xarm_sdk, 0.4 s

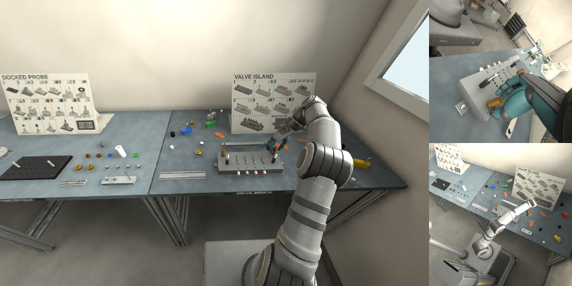R 480 -121 63, 0 0 -100, -23 97 0, 27, tips 13 19 104, 18 59 105, 4 59 105. Base. Camera 22 156 552, 72 -2 -70, -3 -100 0
arm.set_servo_cartesian([479.8, -120.7, 62.7, 180.0, 0.2, -166.7])
arm.set_gripper_position(284)
arm.move_thumb(13.0, 19.2, 104.4)
arm.move_index(17.9, 58.8, 105.0)
arm.move_middle(3.7, 58.8, 105.1)
base.move(0.0, 0.0, 0.0)

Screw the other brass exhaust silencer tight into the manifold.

arm.set_servo_cartesian([479.4, -120.7, 62.5, 180.2, -0.1, -166.3])
arm.set_gripper_position(173)
arm.move_thumb(13.1, 25.3, 104.4)
arm.move_index(17.9, 54.8, 105.0)
arm.move_middle(3.7, 52.6, 105.1)
